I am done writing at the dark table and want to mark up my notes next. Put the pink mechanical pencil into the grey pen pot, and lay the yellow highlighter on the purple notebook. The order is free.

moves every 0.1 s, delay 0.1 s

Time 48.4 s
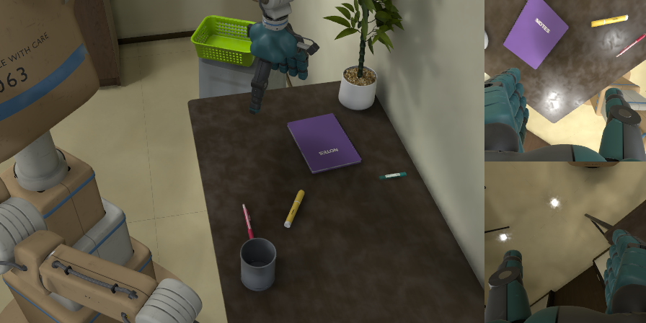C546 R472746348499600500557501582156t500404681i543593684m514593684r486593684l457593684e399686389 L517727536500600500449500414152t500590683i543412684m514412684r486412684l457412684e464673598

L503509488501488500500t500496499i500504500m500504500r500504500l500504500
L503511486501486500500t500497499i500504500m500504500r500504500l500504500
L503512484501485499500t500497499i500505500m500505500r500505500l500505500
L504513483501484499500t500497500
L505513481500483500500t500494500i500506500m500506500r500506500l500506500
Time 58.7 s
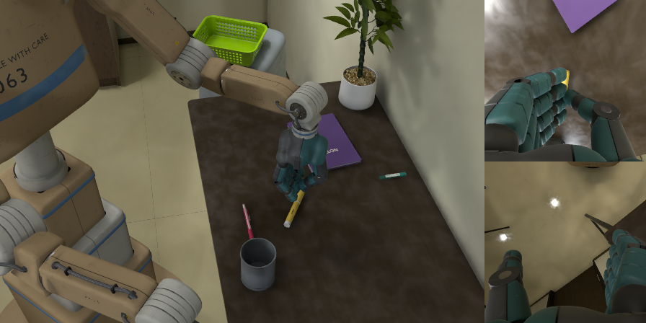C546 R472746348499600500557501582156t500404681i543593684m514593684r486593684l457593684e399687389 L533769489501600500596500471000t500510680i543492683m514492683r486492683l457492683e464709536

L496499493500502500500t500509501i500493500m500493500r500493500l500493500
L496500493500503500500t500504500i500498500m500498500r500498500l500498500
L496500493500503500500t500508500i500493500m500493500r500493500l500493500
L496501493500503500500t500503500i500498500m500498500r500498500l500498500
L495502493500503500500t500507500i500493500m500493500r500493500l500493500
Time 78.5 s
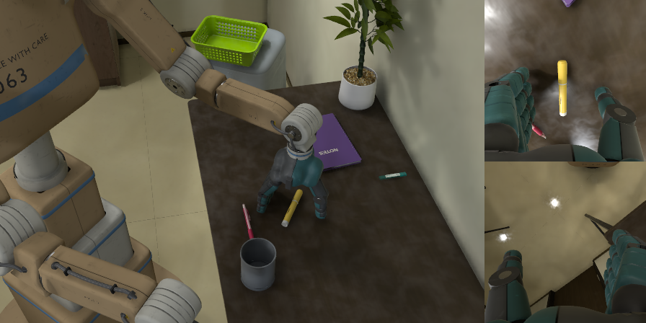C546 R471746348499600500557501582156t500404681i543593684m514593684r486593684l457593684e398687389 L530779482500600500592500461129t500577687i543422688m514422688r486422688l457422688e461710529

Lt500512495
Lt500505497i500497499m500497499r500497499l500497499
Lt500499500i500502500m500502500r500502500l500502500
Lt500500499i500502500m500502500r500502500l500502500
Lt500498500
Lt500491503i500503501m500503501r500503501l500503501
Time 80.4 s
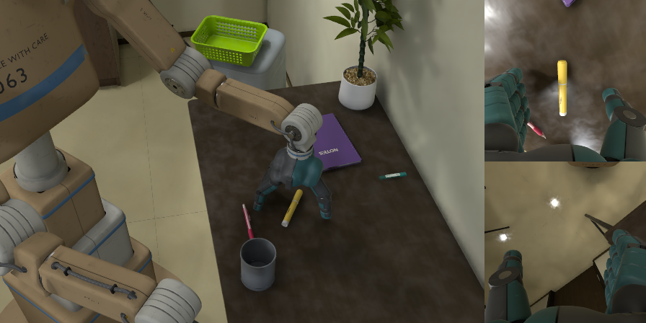C546 R471746348499600500557500582156t500404681i543593684m514593684r486593684l457593684e398687389 L530779482500600500592500461144t500585683i543415685m514415685r486415685l457415685e461710529

Lt500504497i500500499m500500499r500500499l500500499
Lt500502499i500499500m500499500r500499500l500499500
L498498501t500507497i500498499m500498499r500498499l500498499
Lt500502499
Lt500494501i500503500m500503500r500503500l500503500
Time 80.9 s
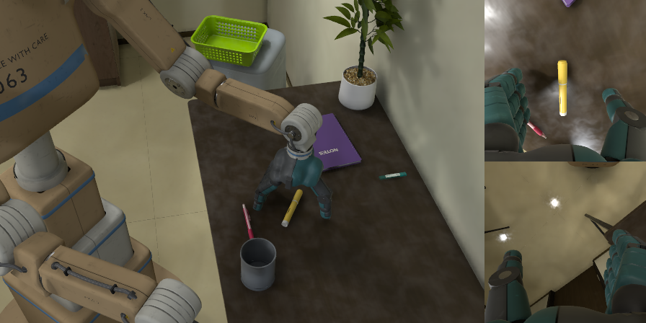C546 R471746348499600500557500582156t500404681i543593684m514593684r486593684l457593684e398687389 L530779483500600500592500461144t500585682i543415684m514415684r486415684l457415684e461710530

Lt500501498i500503499m500503499r500503499l500503499
Lt500496501i500501500m500501500r500501500l500501500
Lt500503498i500500499m500500499r500500499l500500499
Lt500501500
L498498500t500496501i500503501m500503501r500503501l500503501
Lt500500499i500502500m500502500r500502500l500502500
Lt500498500
Lt500492502i500504501m500504501r500504501l500504501
Lt500501500i500499500m500499500r500499500l500499500
Lt500495501i500502501m500502501r500502501l500502501
Lt500502498i500500499m500500499r500500499l500500499
L498498501t500500498i500503499m500503499r500503499l500503499
Li500503499m500503499r500503499l500503499
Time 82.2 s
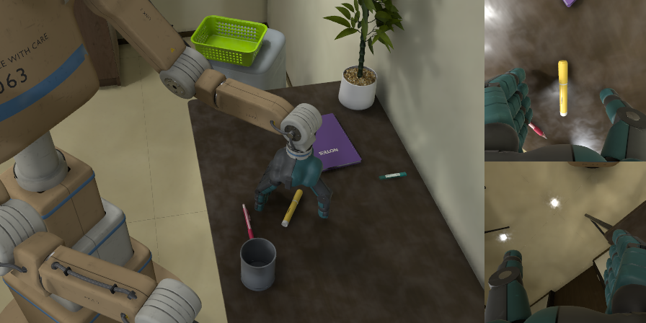C546 R471746348499600500557500582156t500404681i543593684m514593684r486593684l457593684e398687389 L530779483500600500592500461133t500579682i543420684m514420684r486420684l457420684e461711530

L499498501t500495500i500502500m500502500r500502500l500502500
Lt500485502i500506501m500506501r500506501l500506501
Lt500499500i500501500m500501500r500501500l500501500
Lt500497500i500503500m500503500r500503500l500503500
L498498501t500502499
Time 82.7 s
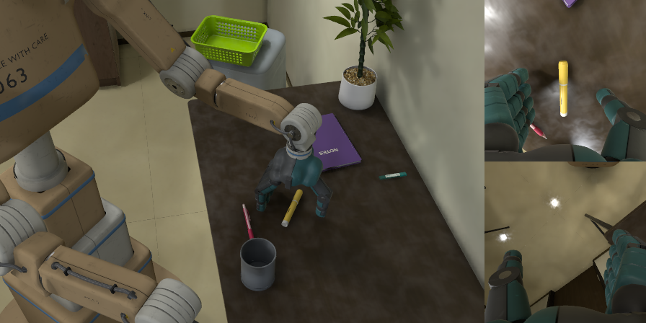C546 R471746348499600500557500582156t500404681i543593684m514593684r486593684l457593684e398687389 L530779483500600500592500461122t500573681i543425684m514425684r486425684l457425684e461711530

Lt500502499i500499500m500499500r500499500l500499500
L498498501t500494500i500502500m500502500r500502500l500502500
Lt500499500
L498498501t500496500i500508500m500508500r500508500l500508500
L498499501t500497500i500504500m500504500r500504500l500504500
Li500504500m500504500r500504500l500504500
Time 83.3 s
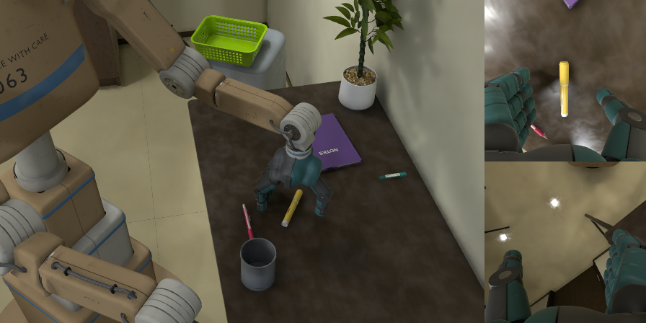C546 R471746348499600500557500582156t500404681i543593684m514593684r486593684l457593684e398687389 L530779483500600500592500461116t500572681i543430684m514430684r486430684l457430684e460711530

Lt500496500i500504500m500504500r500504500l500504500
Lt500496500i500502500m500502500r500502500l500502500
Lt500488500i500505500m500505500r500505500l500505500
Lt500501500i500499500m500499500r500499500l500499500
Lt500494500i500504500m500504500r500504500l500504500
Lt500500499i500502500m500502500r500502500l500502500
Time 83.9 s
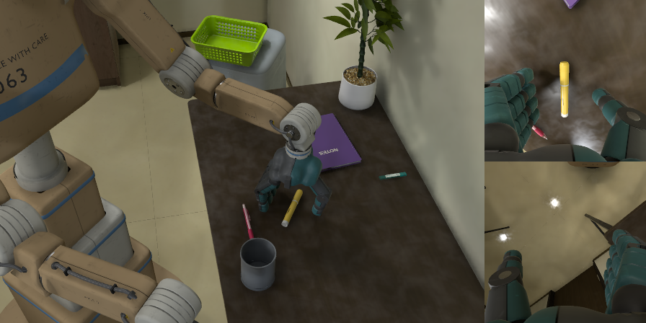C546 R471746348499600500557501582156t500404681i543593684m514593684r486593684l457593684e398687389 L530779483500600500592500461103t500564681i543436684m514436684r486436684l457436684e460711530

L498498500t500498500i500501500m500501500r500501500l500501500
Lt500491500i500503500m500503500r500503500l500503500
Lt500499500i500500499m500500499r500500499l500500499
Lt500494500i500503500m500503500r500503500l500503500
L498499501t500501500
Lt500498499i500506500m500506500r500506500l500506500
L498498501500501500500t500499500
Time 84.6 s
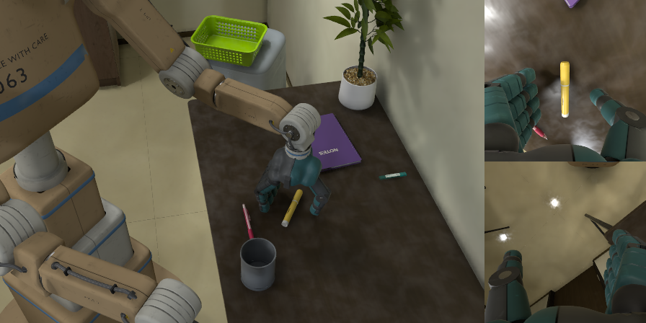C546 R471746348499600500557500582156t500404681i543593684m514593684r486593684l457593684e398687389 L529780483500600500592500461096t500560681i543438684m514438684r486438684l457438684e460711530

L499498500t500496500i500505500m500505500r500505500l500505500
L499499501i500505500m500505500r500505500l500505500
Lt500495500i500505500m500505500r500505500l500505500
L498499501t500495500i500505500m500505500r500505500l500505500
L498499500t500495500i500505500m500505500r500505500l500505500
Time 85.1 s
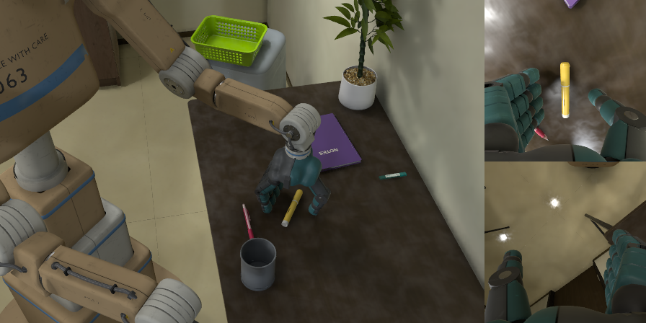C546 R471746348499600500557500582156t500404681i543593684m514593684r486593684l457593684e398687389 L529780484500600500592501460085t500556681i543446683m514446683r486446683l457446683e460711530

Lt500495500i500505500m500505500r500505500l500505500
L498499500t500495500i500505500m500505500r500505500l500505500
Lt500495500i500505500m500505500r500505500l500505500
L499500500t500495500i500505500m500505500r500505500l500505500
L499500500t500495500i500505500m500505500r500505500l500505500
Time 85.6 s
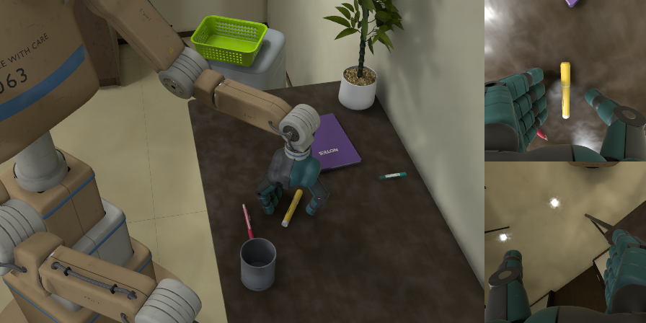C546 R471746348499600500557500582156t500404681i543593684m514593684r486593684l457593684e398687389 L529781484500600500592500460072t500551681i543452683m514452683r486452683l457452683e460711530

L499499501t500495500i500505500m500505500r500505500l500505500
L498499501t500495500i500505500m500505500r500505500l500505500
L498500501t500493500i500505500m500505500r500505500l500505500
Lt500495500i500505500m500505500r500505500l500505500
L499499501t500495500i500505500m500505500r500505500l500505500
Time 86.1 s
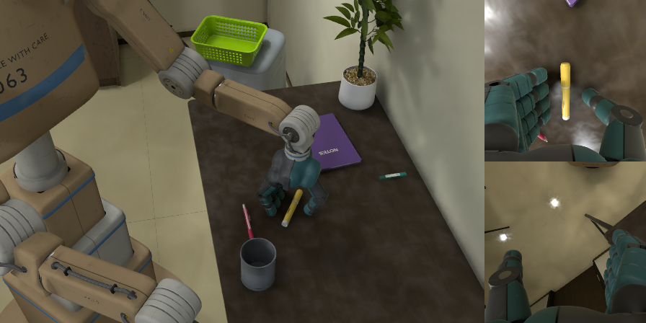C546 R471746348499600500557500582156t500404681i543593684m514593684r486593684l457593684e398687389 L529781484500600500592501460059t500544681i543459684m514459684r486459684l457459684e460711530

L499499500t500495500i500505500m500505500r500505500l500505500
Lt500494500i500505500m500505500r500505500l500505500
Lt500494500i500505500m500505500r500505500l500505500
Lt500494500i500505500m500505500r500505500l500505500
Lt500494499i500502500m500502500r500502500l500502500
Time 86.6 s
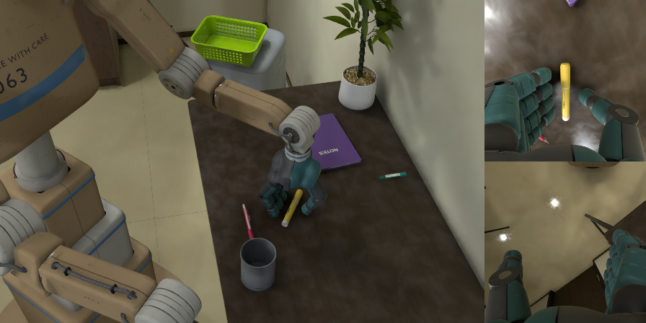C546 R471746348499600500557500582156t500404681i543593684m514593684r486593684l457593684e398687389 L529782484500600500592501460046t500538681i543466684m514466684r486466684l457466684e460711530

Lt500497500i500502500m500502500r500502500l500502500
Lt500495499i500502500m500502500r500502500l500502500
Lt500498500
L499499500t500496499
Lt500491497i500504499m500504499r500504499l500504499
Lt500498500i500501500m500501500r500501500l500501500
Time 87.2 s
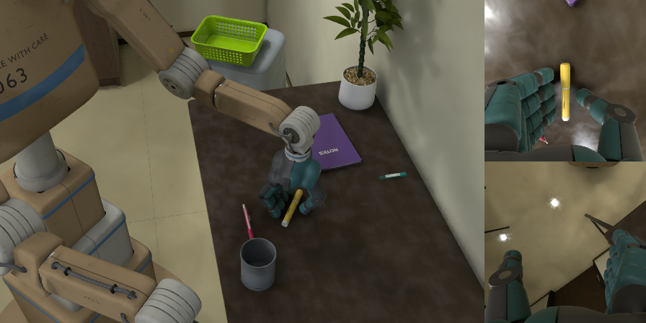C546 R471746348499600500557500582156t500404681i543593684m514593684r486593684l457593684e398687389 L529782484499600500592501460037t500532680i543470683m514470683r486470683l457470683e460711530

Lt500494499i500503500m500503500r500503500l500503500
Lt500500501i500503500m500503500r500503500l500503500
Lt500496500i500502500m500502500r500502500l500502500
Lt500500501
Lt500498500i500501500m500501500r500501500l500501500
Lt500492498i500504499m500504499r500504499l500504499
Lt500499500i500500501m500500501r500500501l500500501
Lt500502501i500500501m500500501r500500501l500500501
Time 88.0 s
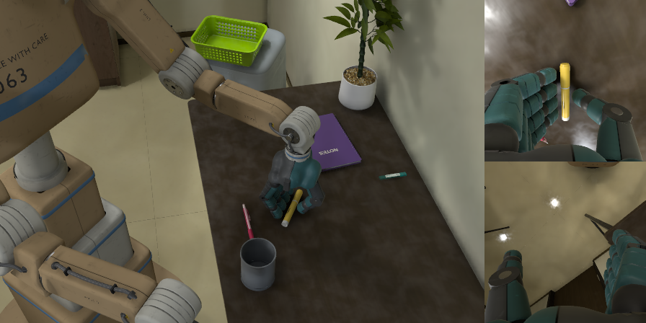C546 R471746348499600500557500582156t500404681i543593684m514593684r486593684l457593684e398687389 L529782484500600500592501460024t500525679i543475683m514475683r486475683l457475683e460711530

Li500499501m500499501r500499501l500499501
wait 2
L498499500t500500501i500501500m500501500r500501500l500501500
L498500500t500495499i500503499m500503499r500503499l500503499
Lt500498500i500503500m500503500r500503500l500503500
Lt500495500i500506500m500506500r500506500l500506500
Lt500495500
Li500505500m500505500r500505500l500505500
Lt500495500i500505500m500505500r500505500l500505500
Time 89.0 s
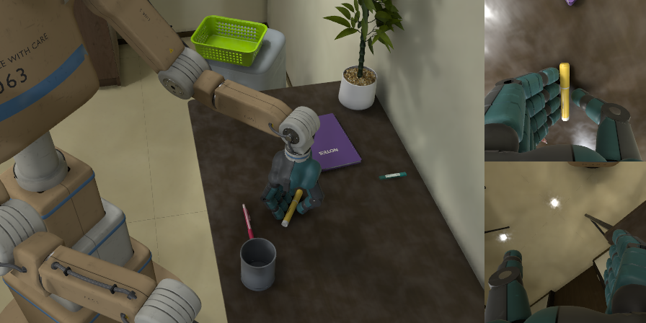C546 R471746348499600500557500582156t500404681i543593684m514593684r486593684l457593684e399687389 L529782483500600500592500460019t500524680i543479684m514479684r486479684l457479684e460711530

Lt500495500i500505500m500505500r500505500l500505500
Lt500495500i500505500m500505500r500505500l500505500
Lt500500501i500506500m500506500r500506500l500506500
Lt500501500i500500499m500506500r500501500l500501500
Lt500491496i500504498m500504498r500504498l500504498
